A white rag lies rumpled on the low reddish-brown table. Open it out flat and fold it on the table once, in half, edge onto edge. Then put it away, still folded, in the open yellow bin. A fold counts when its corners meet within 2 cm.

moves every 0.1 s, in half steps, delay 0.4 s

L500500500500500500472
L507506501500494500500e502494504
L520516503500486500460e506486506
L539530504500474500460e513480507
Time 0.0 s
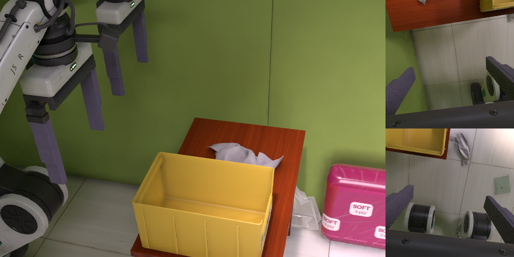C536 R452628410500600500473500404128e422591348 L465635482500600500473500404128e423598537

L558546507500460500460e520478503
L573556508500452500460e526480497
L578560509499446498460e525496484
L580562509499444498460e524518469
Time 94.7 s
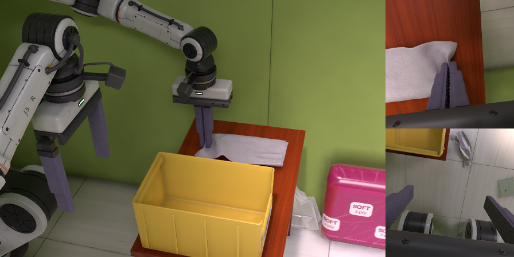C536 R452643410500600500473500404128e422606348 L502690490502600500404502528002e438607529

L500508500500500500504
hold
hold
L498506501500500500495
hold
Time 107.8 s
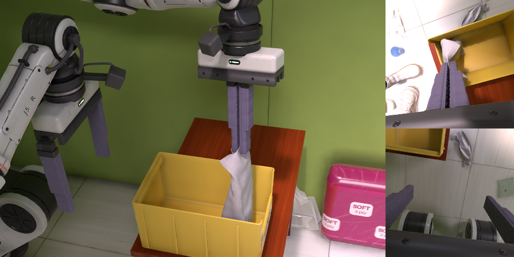C536 R452643410500600500473500404128e422606348 L518637418499598480410508543002e464587481

hold
hold
hold
hold
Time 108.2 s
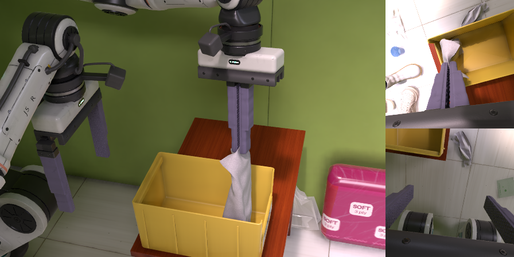C536 R452643410500600500473500404128e422606348 L518637418499598480410508543002e464587481

hold
hold
hold
hold
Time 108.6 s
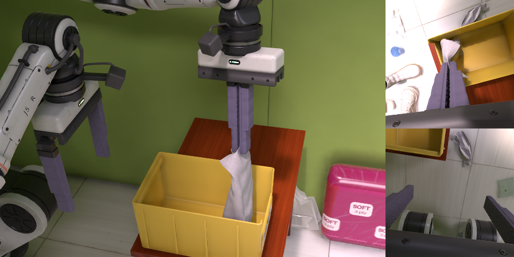C536 R452643410500600500473500404128e422606348 L518637418499598480410508543002e464587481

L502488499
L506474499500498496500
L514456497501494490500
L522446495503494485500
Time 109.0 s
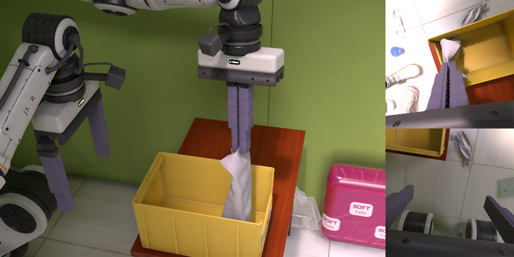C536 R452643410500600500473500404128e422606348 L518637418499598480410508543002e464587481

L540448490505492479500
L560460488507490476500
L577478487508490473500
L587494489507490471500
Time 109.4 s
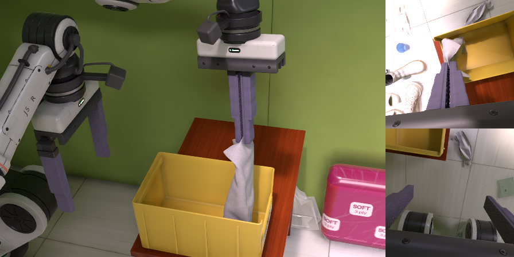C536 R452643410500600500473500404128e422606348 L520629417505598480409513540002e465585481

L584508508504490475500
L575516529504490477500
L562526555500490484500
L550536575500492488500e505518547
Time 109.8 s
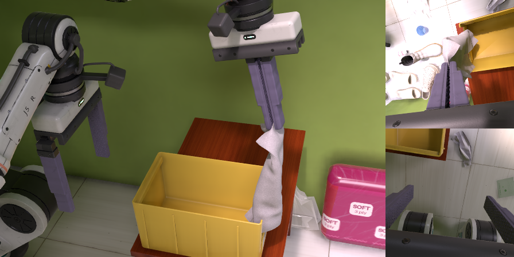C536 R452643410500600500473500404128e422606348 L534622415524596486410527535002e466578475

L545542587500494491500
L538544586499496494500
L534552582500496496500
L527562574500496496500
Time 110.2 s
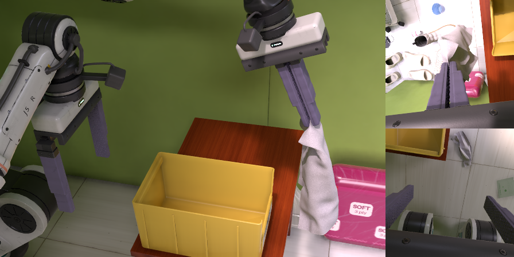C536 R452643410500600500473500404128e422606348 L549627423537592491412538529002e465578473

L520572566501496493500
L515578560501498490500
L509582550502500492500
L503580542501500493500
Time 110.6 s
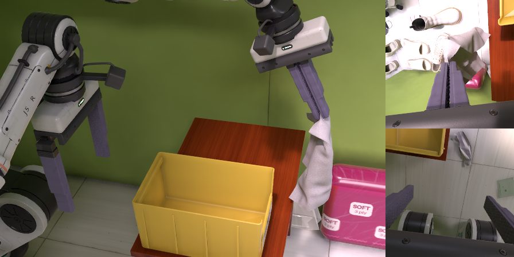C536 R452643410500600500473500404128e422606348 L557636440541591492413542527002e465583484

L495576532499498494500
L488572525500500496500
L484566513500500496500
L481562511500500496500
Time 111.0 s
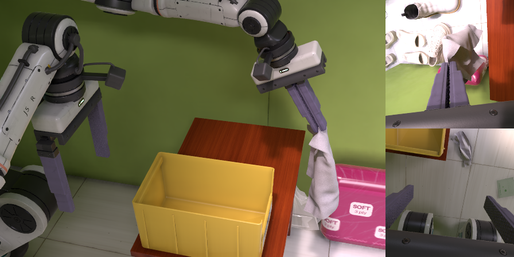C536 R452643410500600500473500404128e422606348 L560653453546588493415546526002e462592492

L481552506
L482538505e490512515
L479524507497500504500
L473514508498500508500
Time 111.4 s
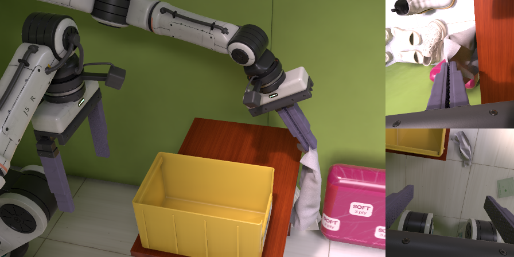C536 R452643410500600500473500404128e422606348 L557670459550586493417550525002e458601497

L460510510499502514500
L449508515499502519500
L443508517498500522500
L441508517498500522500
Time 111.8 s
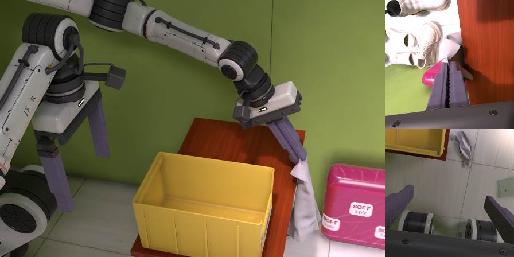C536 R452643410500600500473500404128e422606348 L553678460549587493417549525002e456604501

L439506518500502521500
L437502519503502519500
L436500517505500518500
L434502518505500518500
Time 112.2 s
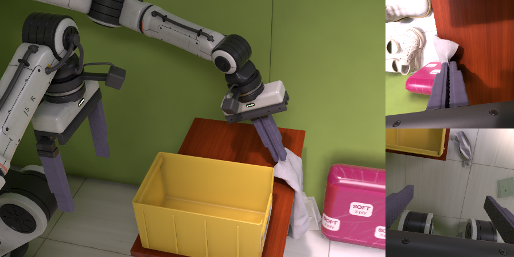C536 R452643410500600500473500404128e422606348 L541680463537593491411538525002e454605507

L435502520503500519500
L435502520504500516500
L434502518504500516500
L437502519503500514500
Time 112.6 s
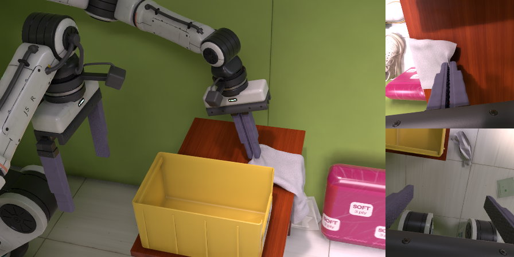C536 R452643410500600500473500404128e422606348 L527680467524597493407525527002e451604514

L442502516502500512500e488490527
L446502514504500511500
L463500511503500510500
L475502509
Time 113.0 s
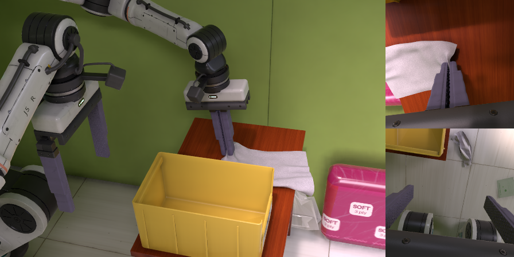C536 R452643410500600500473500404128e422606348 L513681471513599496405514527002e447604520

L488500502
hold
L500500500501500502500
hold
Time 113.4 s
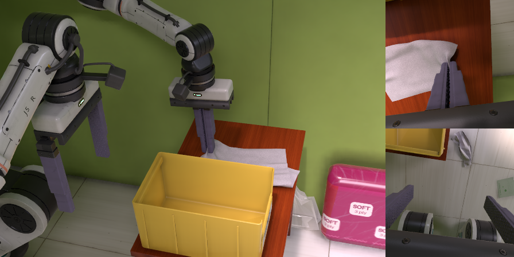C536 R452643410500600500473500404128e422606348 L504681474506600498404507528002e445602526

hold
L499512503
L497522504501498502500
L499528503
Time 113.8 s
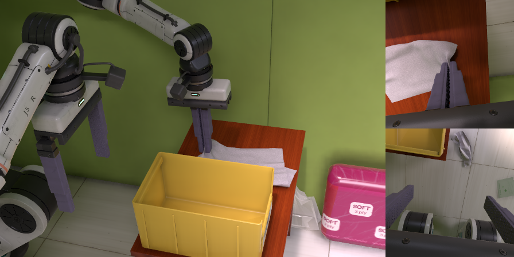C536 R452643410500600500473500404128e422606348 L502681474505600499404505528002e444602526

L503528501501500502500
L505524502
L505516502500500500515
L504508500500500500508
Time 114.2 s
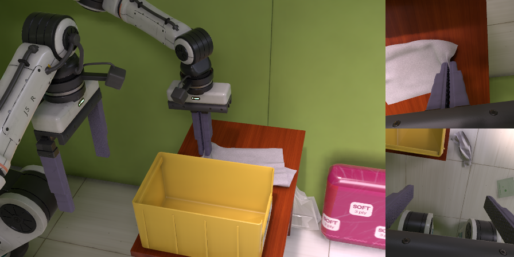C536 R452643410500600500473500404128e422606348 L502683475504600499404505527002e444603526

hold
hold
hold
L500500500
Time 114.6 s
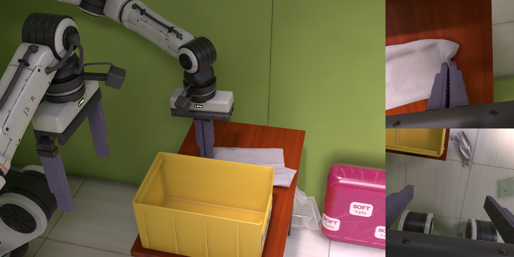C536 R452643410500600500473500404128e422606348 L503689475504600499404504527003e445605524

L500500500500500500511
hold
hold
hold
